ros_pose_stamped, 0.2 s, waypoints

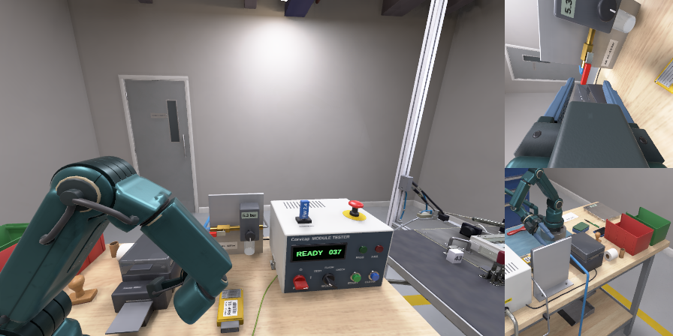R 296 18 1047, 58 74 -35, -11 -35 -93, 56. Camera 71 -339 1360, 74 64 -23, 65 -76 0
pose: {position: {x: 0.2961, y: 0.0176, z: 1.0465}, orientation: {x: -0.792, y: 0.218, z: -0.219, w: 0.527}}
gripper: {position: 0.0560}

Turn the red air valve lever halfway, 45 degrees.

pose: {position: {x: 0.3009, y: 0.0356, z: 1.0366}, orientation: {x: -0.731, y: 0.244, z: -0.245, w: 0.588}}
